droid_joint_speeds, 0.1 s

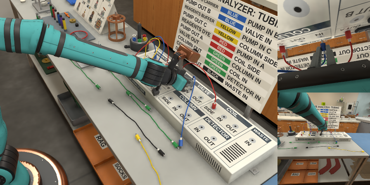R joints 28 6 110 68 17 -78, 799 -324 101, 84 -13 -53, 16 99 0, 14. Camera 105 -848 769, 48 59 -65, 78 -63 0

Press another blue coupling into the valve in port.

[0.01, 0.01, 0.00, 0.03, 0.00, -0.04, 1.00]
